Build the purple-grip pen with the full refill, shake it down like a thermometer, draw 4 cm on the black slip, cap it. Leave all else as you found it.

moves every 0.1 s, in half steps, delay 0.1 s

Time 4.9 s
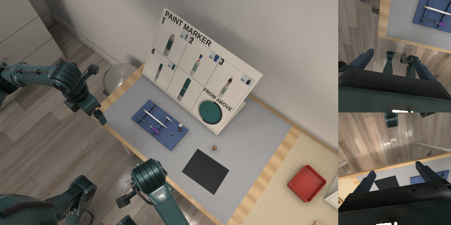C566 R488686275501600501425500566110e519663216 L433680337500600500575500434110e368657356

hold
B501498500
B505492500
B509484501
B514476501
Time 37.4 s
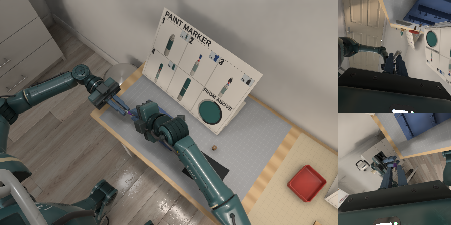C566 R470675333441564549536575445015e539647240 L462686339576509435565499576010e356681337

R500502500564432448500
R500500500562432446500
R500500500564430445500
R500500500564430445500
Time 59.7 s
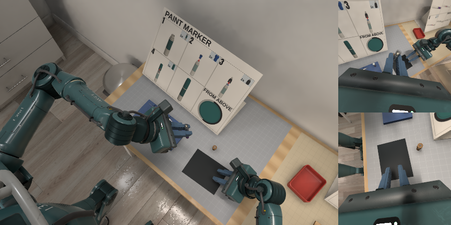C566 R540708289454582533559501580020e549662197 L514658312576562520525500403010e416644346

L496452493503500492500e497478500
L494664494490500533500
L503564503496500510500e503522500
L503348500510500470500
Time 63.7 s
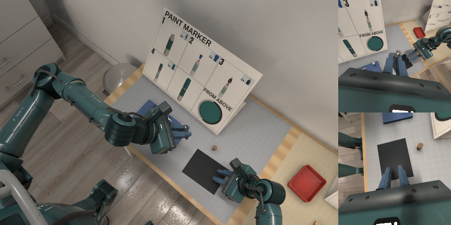C566 R540709289454582533559501580020e549662197 L513659312576562520525500403010e415645346

L493450496503500492500
L492660500490500533500e503556503
L501560507497500511500
L504318504511500466500e493428496
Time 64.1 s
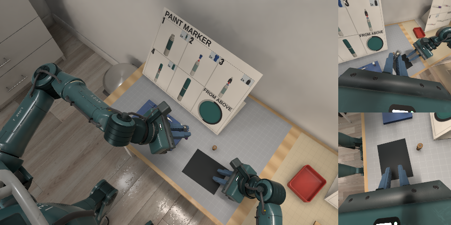C566 R540708289454582533559501580020e549662197 L513660312576562520525500403010e414645346

L500288497513500462500
L499418499
hold
hold
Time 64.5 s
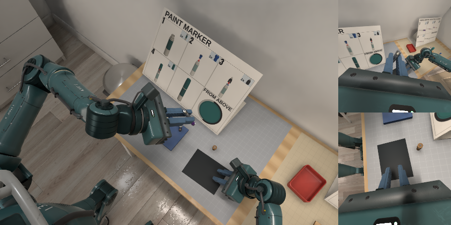C566 R540708288454582533559501580020e549662197 L513632312585547523525501403010e413635345

hold
L500502500500500500500
L500584503494500517500
L496730504486500545500e508584506
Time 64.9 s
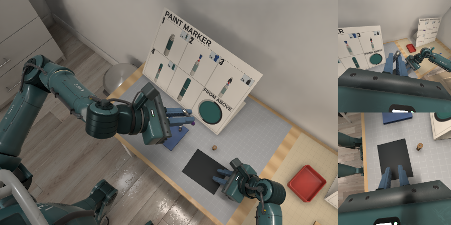C566 R540708288454582533559500580020e549662197 L512638312583551522525501403010e414637346

L496682501
L499430499504500484500
L500364497508500475500
L496568499496500518500e504518499
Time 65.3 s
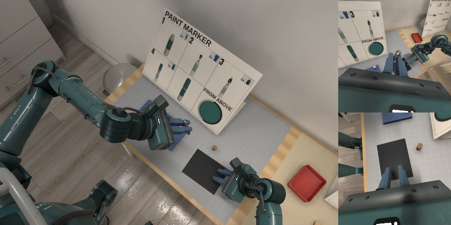C566 R539708288454582534559500580020e549661197 L512643312581554521525501403010e414639346

L501630504493500527500
L504422501504500484500
L500362494
L499584496494500520500e508524497
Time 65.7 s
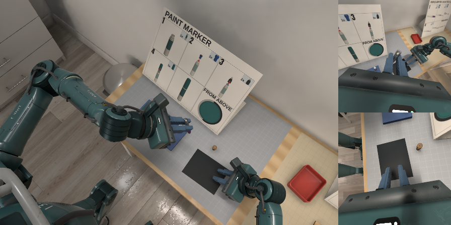C566 R539708288454582534559500580020e549661197 L512642312582554522525501403010e414639346

L508646506490500527500
L510434501504500484500
L500370492508500475500
L494586489496500518500e507526499
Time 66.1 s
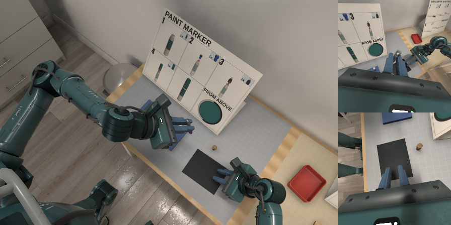C566 R539707288454582534559500580020e549662197 L513642312582554522525501403010e415639346

L501646501490500527500
L507424507504500484500
L503356503508500475500
L499576496496500518500e507520499
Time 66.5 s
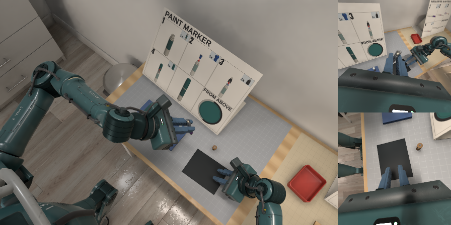C566 R539708288454582534559500580020e549662197 L514642312582553522525501403010e415639345

L504648501492500528500
L506432497504500484500
L497372494
L489586497494500520500e497528503
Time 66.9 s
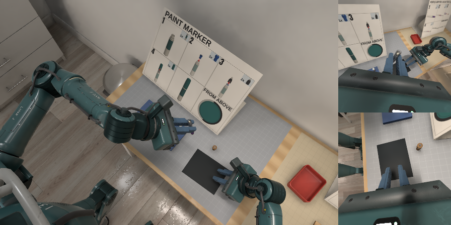C566 R539708288454582534559500580020e549662197 L514643311582554522525501403010e416639345

L494642508490500527500
L497428506504500484500
L494364494508500475500
L492580489496500518500e507522499
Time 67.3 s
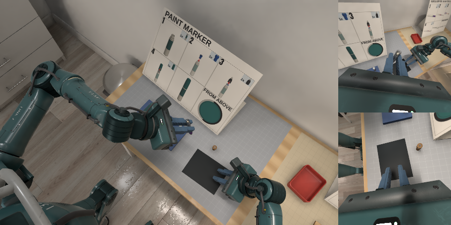C566 R539707288454582534559500580020e549662197 L513642312582553522525501403010e415639346

L501642496492500528500
L503426497504500484500
L499360493507500476500
L496580487494500520500e507522499
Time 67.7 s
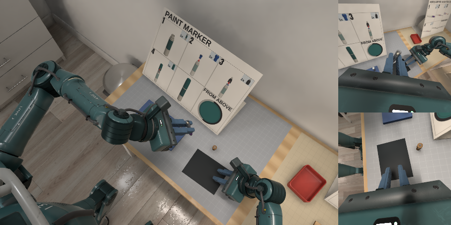C566 R539708288454582534559500580020e549661197 L513642311582554521525501403010e416638345

L504642496492500528500
L507422501506500483500
L499362501508500475500
L490582501494500520500e496526504
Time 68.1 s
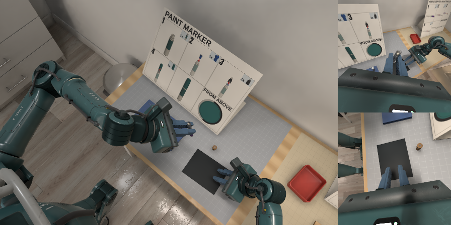C566 R539707288454582534559500580020e549662197 L514641310582553522525501403010e416638345

L494646511490500527500
L499428513504500484500
L497364506508500475500
L499582499494500520500e506526500
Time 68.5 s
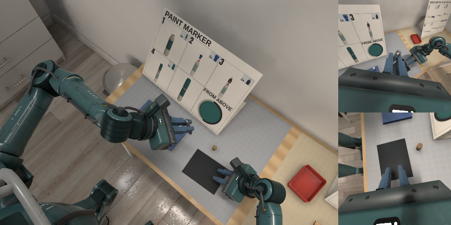C566 R539708288454582534559500580020e549662197 L513641312582553521525501403010e415638346

L508644506492500528500
L510432504504500484500
L501366496508500475500
L494580489494500520500e507522499
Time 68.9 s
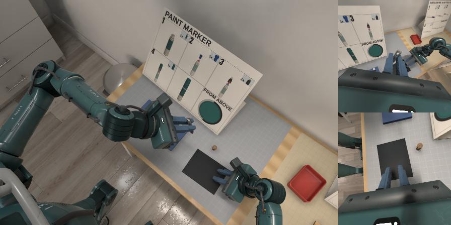C566 R539708288454582534559500580020e549661197 L514641312582554521525501403010e416638345

L499636496492500528500
L501420504504500484500
L497362506508500475500
L494578503494500517500e499524501
